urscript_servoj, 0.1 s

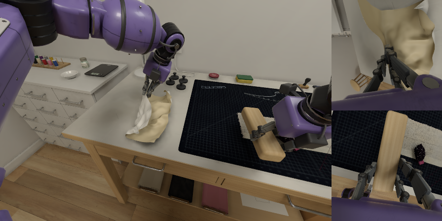R joints 127 93 -92 132 -98 68 64, 541 -208 103, 37 3 -93, 9 -100 0, 59. L joints 137 60 -109 85 -86 91 57, 675 242 117, 6 44 -90, 18 -89 -43, 4. Torso joints 392. Camera 198 22 428, 75 21 -63, 26 -96 0
servoj([2.2100, 1.6318, -1.6123, 2.2986, -1.7177, 1.1949, 1.1141]) # right
rq_move(137) # right
servoj([2.3927, 1.0523, -1.9102, 1.4803, -1.5015, 1.5866, 1.0018]) # left
rq_move(246) # left
set_torso([0.392])

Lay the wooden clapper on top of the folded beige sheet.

servoj([2.2114, 1.6334, -1.6109, 2.3038, -1.7234, 1.1961, 1.1195]) # right
rq_move(164) # right
servoj([2.3761, 1.2178, -1.8407, 1.5335, -1.4431, 1.4765, 0.9218]) # left
rq_move(241) # left
